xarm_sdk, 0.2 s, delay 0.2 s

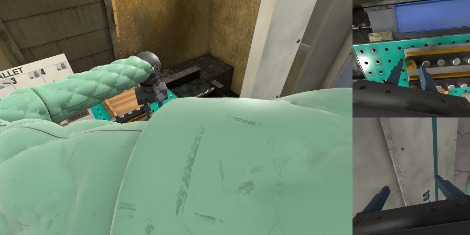R 239 -276 724, 81 8 -58, -57 -10 -81, 110. L 708 174 1018, 0 0 -100, 24 97 0, 40. Base. Camera 135 370 1568, 64 -32 -70, -49 -87 -4
right.set_servo_cartesian([239.5, -275.7, 724.5, -125.4, -1.8, -82.9])
right.set_gripper_position(850)
left.set_servo_cartesian([708.4, 174.2, 1018.0, -179.8, 0.0, 166.4])
left.set_gripper_position(310)
base.move(0.0, 0.0, 0.0)

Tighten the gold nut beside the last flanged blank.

right.set_servo_cartesian([239.5, -275.5, 724.3, -125.4, -1.8, -82.9])
left.set_servo_cartesian([707.9, 175.1, 1024.3, -179.9, -0.2, 167.6])
left.set_gripper_position(248)
